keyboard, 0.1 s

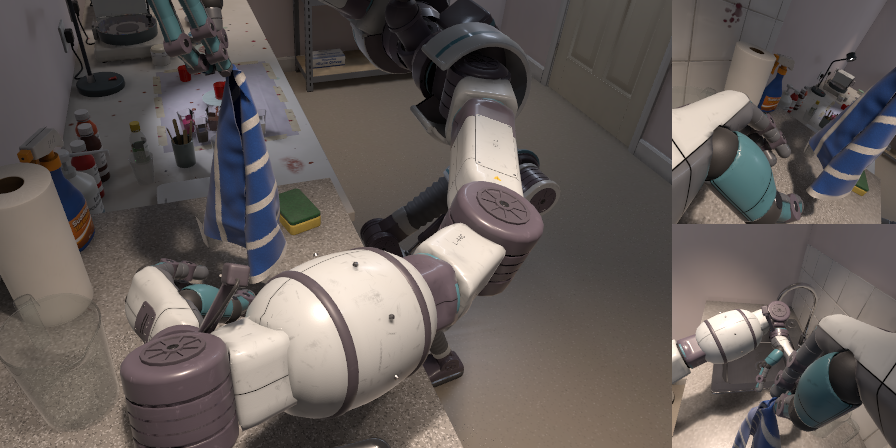R -137 269 637, 32 94 -15, -21 -8 -97, 0, tips 20 51 152, 31 65 155, 7 58 151. L -138 494 484, 35 57 74, 90 1 -43, 48, tips 21 -24 153, 30 -92 155, 6 -92 155. Camera 832, 1 63 78, 100 -1 0

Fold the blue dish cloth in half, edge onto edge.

L> f4 w8 e1 x6
